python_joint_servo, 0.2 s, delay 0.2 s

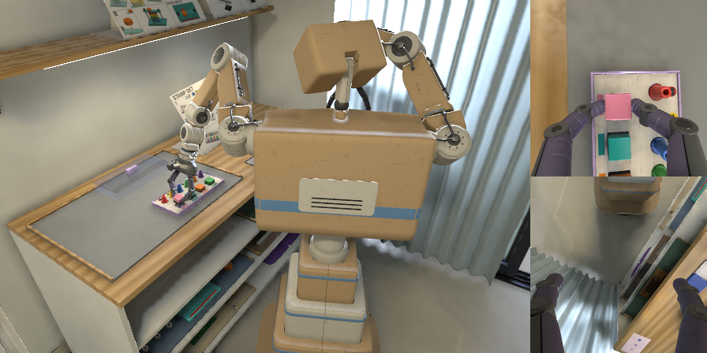R joints 139 -15 -121 56 -85 61 61, 406 -51 1081, 0 0 -100, 0 100 0, 126, tips 0 -74 146, 0 74 147. L joints 125 9 130 133 14 3 27, 141 534 840, -29 25 -92, 41 90 11, 24, tips 0 20 146, 0 -20 146. Torso joints 432. Base. Camera -878 71 1600, 84 12 -54, 13 -99 -2
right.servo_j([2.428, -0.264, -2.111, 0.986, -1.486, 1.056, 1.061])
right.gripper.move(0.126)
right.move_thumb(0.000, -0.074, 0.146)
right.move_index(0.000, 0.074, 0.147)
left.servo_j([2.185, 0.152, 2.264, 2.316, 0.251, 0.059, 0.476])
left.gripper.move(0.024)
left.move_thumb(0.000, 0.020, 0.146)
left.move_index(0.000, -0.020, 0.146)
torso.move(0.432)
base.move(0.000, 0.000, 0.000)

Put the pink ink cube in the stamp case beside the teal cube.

right.servo_j([2.428, -0.263, -2.111, 0.987, -1.487, 1.055, 1.061])
left.servo_j([2.155, 0.166, 2.280, 2.315, 0.254, 0.018, 0.488])
left.gripper.move(0.009)
left.move_thumb(0.000, 0.005, 0.139)
left.move_index(0.000, 0.003, 0.136)
